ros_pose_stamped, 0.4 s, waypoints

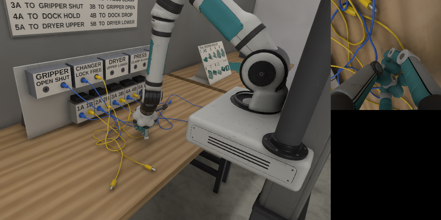R 520 -23 32, 41 -29 -87, -24 88 -41, 27, tips 0 29 99, 8 -3 147, 16 22 108, -5 7 147, 15 4 119. Base. Camera -81 675 593, 51 -74 -45, -80 -60 9
pose: {position: {x: 0.5199, y: -0.0229, z: 0.0321}, orientation: {x: -0.160, y: 0.953, z: -0.183, w: 0.184}}
gripper: {position: 0.0265}
thumb: {thumb_x: 0.0000, thumb_y: 0.0285, thumb_z: 0.0989}
index: {index_x: 0.0077, index_y: -0.0029, index_z: 0.1465}
middle: {middle_x: 0.0157, middle_y: 0.0221, middle_z: 0.1080}
ring: {ring_x: -0.0047, ring_y: 0.0067, ring_z: 0.1467}
little: {little_x: 0.0146, little_y: 0.0044, little_z: 0.1189}
base: {forward: 0.0000, left: 0.0000, turn_left: 0.000}

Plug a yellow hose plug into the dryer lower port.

pose: {position: {x: 0.5200, y: -0.0222, z: 0.0154}, orientation: {x: -0.160, y: 0.952, z: -0.182, w: 0.184}}
gripper: {position: 0.0259}
thumb: {thumb_x: 0.0000, thumb_y: 0.0279, thumb_z: 0.1004}
index: {index_x: 0.0074, index_y: -0.0028, index_z: 0.1465}
middle: {middle_x: 0.0156, middle_y: 0.0222, middle_z: 0.1082}
ring: {ring_x: -0.0046, ring_y: 0.0064, ring_z: 0.1467}
little: {little_x: 0.0160, little_y: 0.0056, little_z: 0.1170}
base: {forward: 0.0002, left: 0.0000, turn_left: 0.000}
